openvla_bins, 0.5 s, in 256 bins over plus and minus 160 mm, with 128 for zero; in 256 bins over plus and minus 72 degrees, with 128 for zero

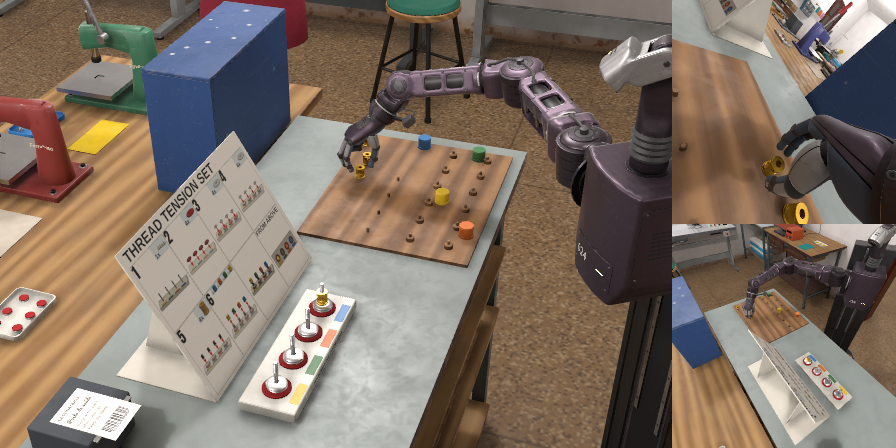R 55 -132 2112, 2 83 56, -98 14 -17, 34, tips 12 16 104, 20 62 105, 5 63 105, -8 34 55, -18 33 50. Base. Camera 1127, -2 -82 -57

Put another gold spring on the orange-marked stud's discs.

128 132 131 128 128 128 65 128 136 128 128 122 128 128 122 128 128 128 128 128 128 128 128 128 128
